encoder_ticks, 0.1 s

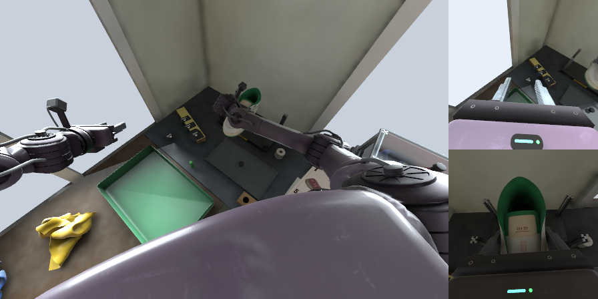R joints 37 35 -53 87 17 -92 -101, 619 -311 1074, 41 -62 -67, -84 -55 0, 86. L joints 41 70 -44 125 -41 -31 -84, 561 196 1224, 77 -28 -57, -35 -94 0, 51. Torso joints 927. Base. Camera 121 -23 1623, 49 -19 -85, -35 -94 0
2465,2442,1440,3033,2247,999,894,86,2516,2849,1550,3471,1582,1697,1093,51,927,0,0,2048

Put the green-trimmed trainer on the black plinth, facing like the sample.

2433,2446,1528,3045,2193,1078,818,77,2516,2850,1550,3472,1583,1697,1093,51,928,0,0,2048
